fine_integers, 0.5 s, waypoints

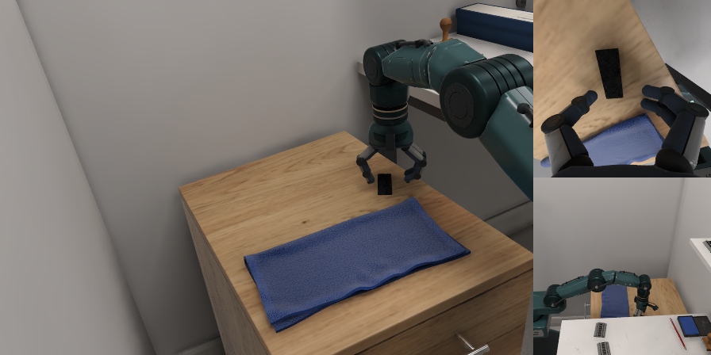R 643 -27 22, 0 0 -100, -59 -81 0, 53, tips 0 -39 117, 10 29 110, -10 29 110. Camera -17 433 524, 82 -27 -50, -39 -91 -15
64271,-2677,2212,29845,-9770,16,5325,0,-3857,11685,967,2917,11003,-967,2899,11008

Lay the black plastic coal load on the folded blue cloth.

64506,-2750,2065,29862,-9722,36,4426,0,-3496,11237,967,2651,10912,-967,2641,10917
